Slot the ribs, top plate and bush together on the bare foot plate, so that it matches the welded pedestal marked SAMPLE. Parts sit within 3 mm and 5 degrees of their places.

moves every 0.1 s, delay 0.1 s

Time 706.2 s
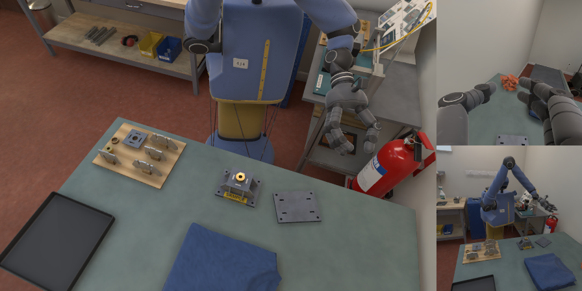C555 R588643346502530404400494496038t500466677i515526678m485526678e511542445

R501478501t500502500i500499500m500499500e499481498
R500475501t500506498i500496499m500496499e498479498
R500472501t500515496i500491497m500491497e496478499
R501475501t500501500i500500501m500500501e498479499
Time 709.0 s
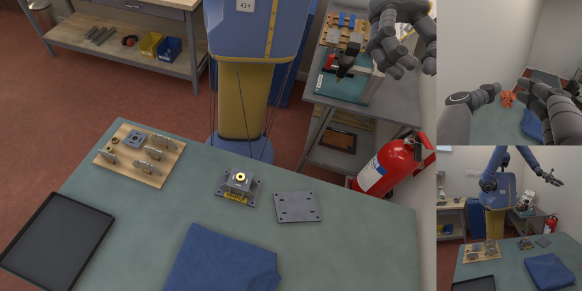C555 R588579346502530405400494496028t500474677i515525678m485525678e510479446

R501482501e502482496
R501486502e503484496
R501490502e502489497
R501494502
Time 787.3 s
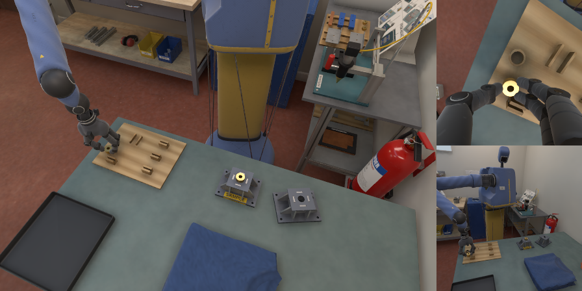C555 R381729406503600500600497503022t500477676i515523678m485521678e339593494

R516475496500500501500m500484494
R528472492t500522491i500482494m500483493
R539475488501500502500t500524490i500480493m500481493
R546479485501500502500t500525489m500480492
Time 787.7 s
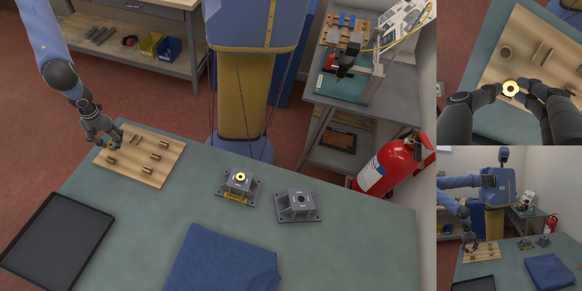C555 R389718404502600500600498503022t500477676i515523678m485520678e340592493

R550483484501500502500
R551485485500500502500
R551487486500499502500
R551488485500499502500e518490447
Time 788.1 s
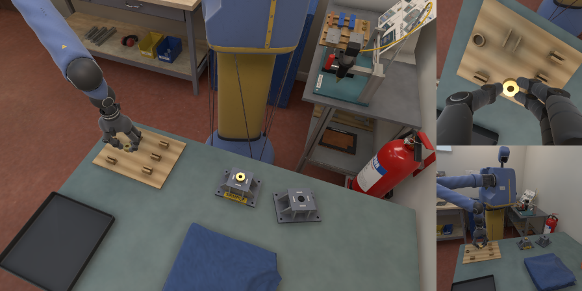C555 R410712397498600500600502503022t500477675i515523678m485520678e343590474

R552490484500500502500e521489444
R552490484500500502500e524492445
R552491485501500502500e527495445
R551491484e530493447
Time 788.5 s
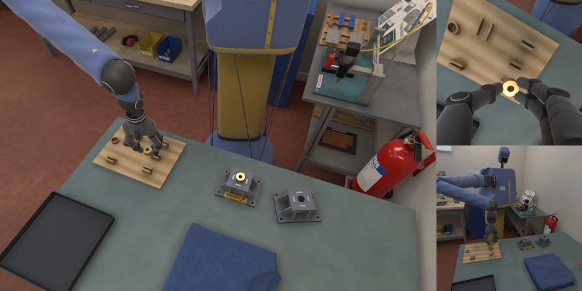C555 R432708390495600500600505504022t500477675i515523678m485520678e352586449

R552494485500500502500
R552494485500500502500
R552494485500500502500
R552494485e541497454
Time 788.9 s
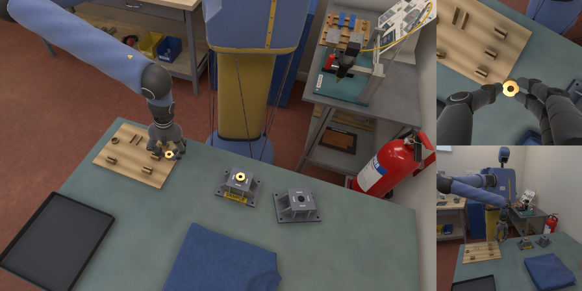C555 R455706382492600501600508503022t500477675i515523678m485520678e368583424

R552495485500500501500e543495456
R551494484500500502500
R551495485500500502500e546497461
R551496485e552484463
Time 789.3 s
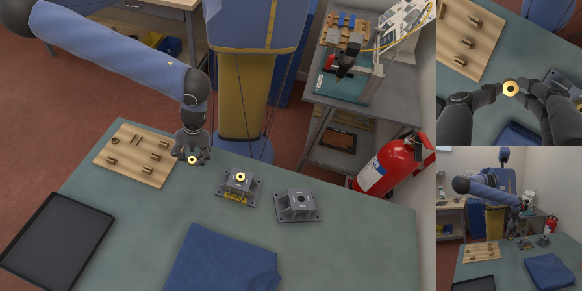C555 R477705375489599501599511503022t500477675i515523678m485520678e388581403

R550496485499500502500e554482465
R551496485e554492469
R551497485500500501500e553492473
R549497485500500501500e556483476
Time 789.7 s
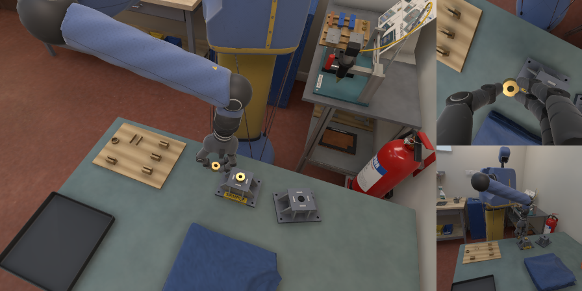C555 R499704368486599501599514503022t500477675i515523678m485520678e412575387

R549497485500499502500e557488478
R550498486e557493481
R550498486499500501500e560484485
R549498485499500502500e559488487
